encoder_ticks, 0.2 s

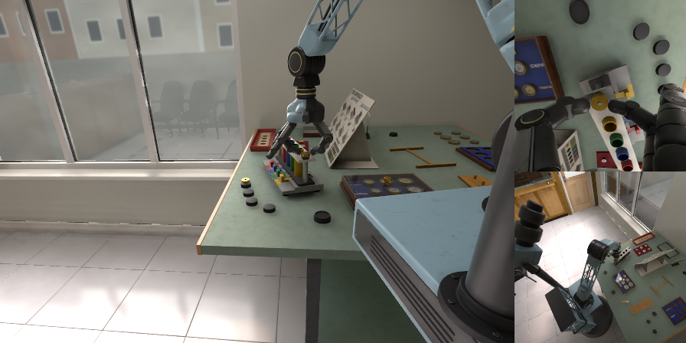R joints -9 28 12 112 -9 41 -45, 627 194 139, 0 0 -100, 32 95 0, 27, tips 0 -28 158, 30 111 168, 0 23 160, -30 110 168. Torso joints 529. Base. Camera -233 431 441, 92 -8 -38, -11 -99 -5
1945,2368,2187,3324,1946,2512,1537,27,0,-28,158,30,111,168,0,23,160,-30,110,168,529,0,0,2048

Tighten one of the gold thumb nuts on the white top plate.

1982,2373,2233,3325,1911,2514,1328,31,0,-30,158,30,117,164,0,24,160,-30,113,166,528,0,0,2048
